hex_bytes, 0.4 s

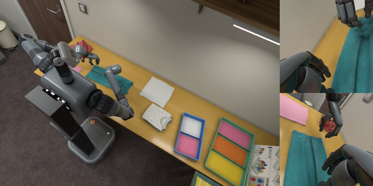R -138 1186 859, 0 100 0, -49 0 87, 25, tips 17 26 123, 25 68 124, 6 67 125, -14 67 121. L -295 1207 996, 0 100 0, -91 0 -41, 24, tips 17 -26 123, 25 -68 124, 6 -67 124, -14 -67 121. Base. Camera 2115, 10 86 50, 99 -11 0

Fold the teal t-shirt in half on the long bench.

85986E8097FB8097B7BCC8008008008008008008008008008008008007B58A18048037FE7AABD680080080080080080080080080080080080080D8007F4
